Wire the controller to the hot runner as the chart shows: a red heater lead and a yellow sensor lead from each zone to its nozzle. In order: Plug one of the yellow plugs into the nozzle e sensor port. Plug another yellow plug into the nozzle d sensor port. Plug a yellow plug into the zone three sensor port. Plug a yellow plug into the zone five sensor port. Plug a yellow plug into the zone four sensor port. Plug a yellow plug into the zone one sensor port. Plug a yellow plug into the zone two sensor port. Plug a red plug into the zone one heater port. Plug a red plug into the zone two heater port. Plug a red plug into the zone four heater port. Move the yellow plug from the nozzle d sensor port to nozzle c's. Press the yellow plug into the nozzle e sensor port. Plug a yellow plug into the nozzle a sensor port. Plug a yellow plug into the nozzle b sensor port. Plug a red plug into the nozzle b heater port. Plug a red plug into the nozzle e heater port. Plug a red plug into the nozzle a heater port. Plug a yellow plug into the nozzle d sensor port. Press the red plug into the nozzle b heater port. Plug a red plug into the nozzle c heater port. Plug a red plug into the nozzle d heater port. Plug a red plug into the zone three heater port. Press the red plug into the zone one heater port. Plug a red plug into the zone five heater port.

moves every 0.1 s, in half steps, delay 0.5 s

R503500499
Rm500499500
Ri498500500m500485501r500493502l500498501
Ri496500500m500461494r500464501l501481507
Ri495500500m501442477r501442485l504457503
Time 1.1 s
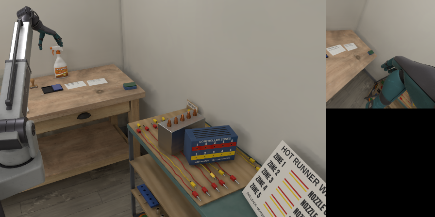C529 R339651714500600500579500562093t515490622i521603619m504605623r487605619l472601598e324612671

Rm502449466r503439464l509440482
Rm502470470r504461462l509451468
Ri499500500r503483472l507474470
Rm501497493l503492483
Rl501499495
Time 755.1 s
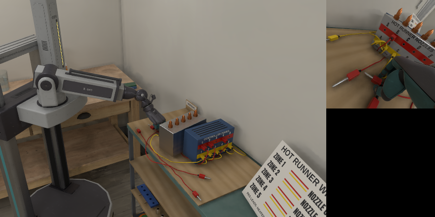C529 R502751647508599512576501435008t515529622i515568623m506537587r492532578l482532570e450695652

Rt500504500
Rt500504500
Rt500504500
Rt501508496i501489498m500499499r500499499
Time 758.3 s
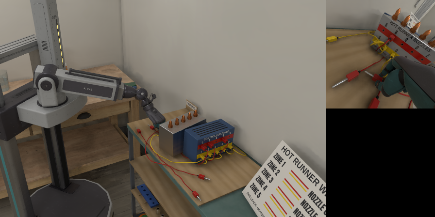C529 R501750647508599512574502433000t515541621i515565623m507533571r492528564l483531556e450694653

R500470483499536502500
R498474482500536500500
R499476480500536500500
R499480480499536502500
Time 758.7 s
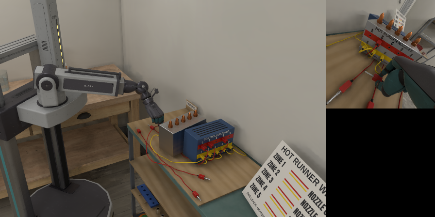C529 R501740645513599509557500418000t515541621i515565623m507533571r492528564l483531556e451688656

R499482480499536502500
R498484482500536500500
R496486481502536501500
R496488478502536501500
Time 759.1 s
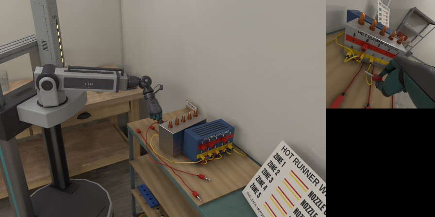C529 R500734641514599505532500405000t515541621i515565623m507533571r492528564l483531556e456682658

R496488478499536502500
R497492479499536502500
R500494478500536500500
R500496478500536500500
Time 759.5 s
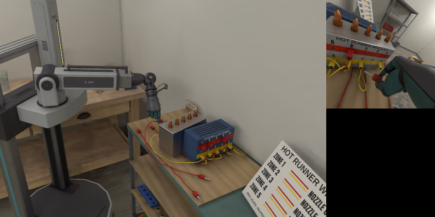C529 R499730637515599501505500400000t515541621i515565623m507533571r492528564l483531556e462679659

R499498477499536502500
R499500477499536502500
R500502478502534501500
R500502478502536501500
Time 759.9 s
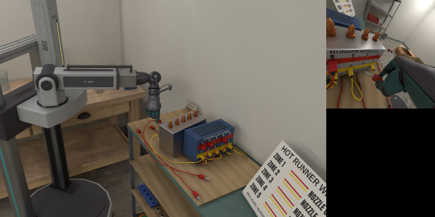C529 R498728633515599497477500403000t515541621i515565623m507533571r492528564l483531556e468677658

R500500478500536500500
R502500479500534500500
R502502479500534500500
R502504479500528500500
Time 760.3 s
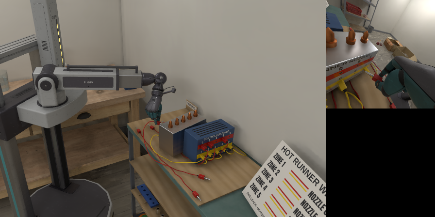C529 R498727628513599493451500413000t515541621i515565623m507533571r492528564l483531556e476677655

R502502487502518501500
R500500493501510503500
R501500496
R502500497500500500500
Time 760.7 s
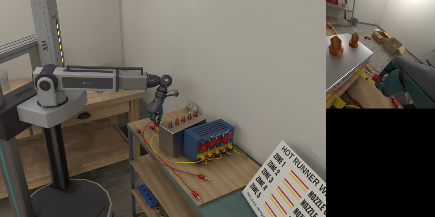C529 R498727624511599490430500429000t515541621i515565623m507533571r492528564l483531556e483677650

R501500498
hold
R499500497
R501498496
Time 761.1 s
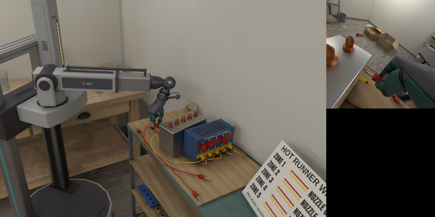C529 R498728622509599489421500438000t515541621i515565623m507533571r492528564l483531556e488677646

R503498495
R504500493
R504500493
R504500493
R504500493
R504500493
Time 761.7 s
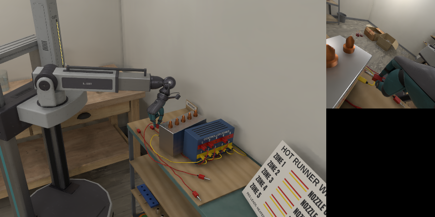C529 R498728622509599489422500438000t515541621i515565623m507533571r492528564l483531556e488677646

R504500493
R504500493
hold
hold
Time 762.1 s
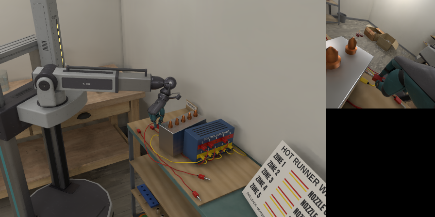C529 R499728621509599489421500438000t515541621i515565623m507533571r492528564l483531556e489677645

hold
R502500497
R504500493
R506500492
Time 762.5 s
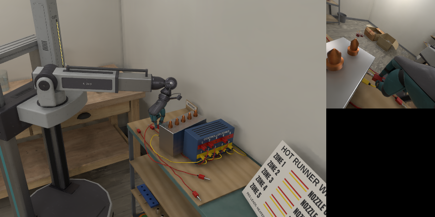C529 R500728620509599489422500438000t515541621i515565623m507533571r492528564l483531556e490677644

R506500492
R507500490
R508500488
R508500488
R508500488
R508500488
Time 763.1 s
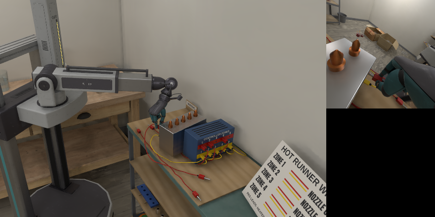C529 R500728619509599489422500438000t515541621i515565623m507533571r492528564l483531556e491677643

R508500488
R511500488
R511500488t509537474m500500499
R512500489
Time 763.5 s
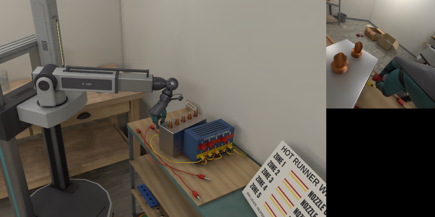C529 R501728618509599489422500438000t514542621i515566623m507533571r492528564l483531556e492677642

R501500496500500500500
hold
hold
hold
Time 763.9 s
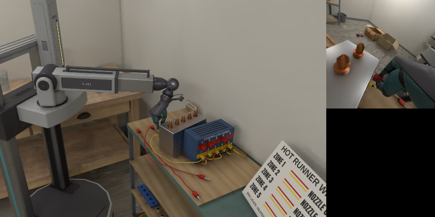C529 R502728617509599489421500438000t513542621i515566623m507533571r492528564l483531556e493677641

hold
hold
R502498494
R504498493
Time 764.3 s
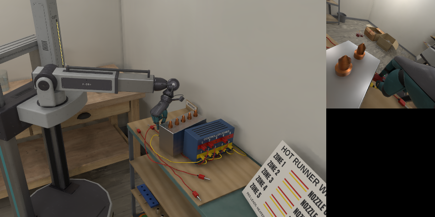C529 R502728616509599489421500439000t514542621i515565623m507533570r492528564l483531556e493677641

R507498493
R507500493
hold
Rt511536475
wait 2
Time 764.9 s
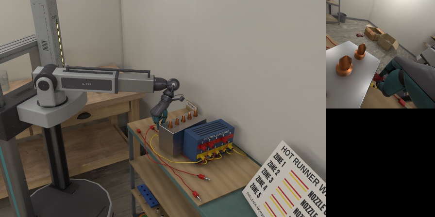C529 R503728616508599489421500438000t513542620i515566623m507533570r492528564l483531556e493677641

R507500493
R510500492
hold
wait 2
R509498494
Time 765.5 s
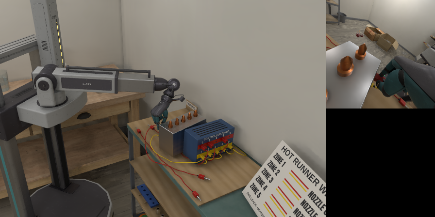C529 R503728616508599489421500439000t513542620i515566623m507533570r492528564l483531556e494677641

hold
R509500494
R509500494499498497500
hold
hold
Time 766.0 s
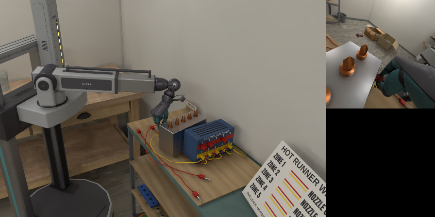C529 R504728616508599489421500439000t513543620i515566623m507533570r492528564l483531556e494678640

R509500494t513535475i510455478
R512500493
hold
hold
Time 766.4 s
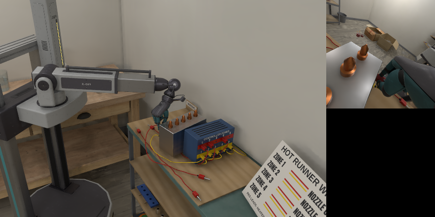C529 R504728616509599489421500438000t512543620i515566623m507533570r492528564l483531556e495678640

R508500491
R507502490
hold
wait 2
R501500498
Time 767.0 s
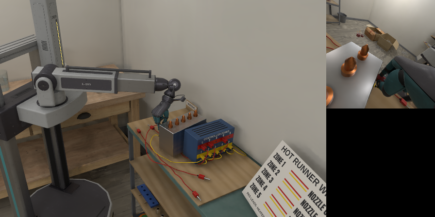C529 R504728616509599489421500439000t513544620i515567623m507533570r492528564l483531556e495678640

R497500501
R493500503
R491500506
hold
hold
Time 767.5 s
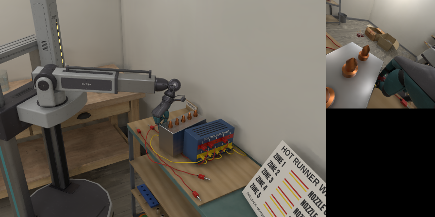C529 R505728615509599489421500438000t513543620i515567623m507533570r492528564l483531556e495678640

hold
hold
hold
R497500501t504520490i503475493r500500499
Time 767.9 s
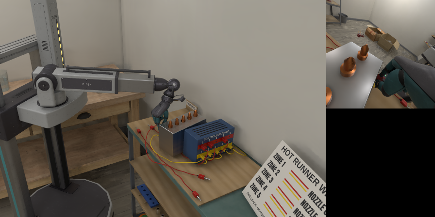C529 R504728616510599489422501438000t516543620i516566623m507533570r492528564l483531556e493677641

R498500499t499500500i500501500r500500501
Rt500499500r499500500
Rr500500499
Rt500500499i501500500r500500499
hold
Rt500495500i500504500m500500501r500500501l500500501
Rt499489501i499506500m500502505r499501506l500500506
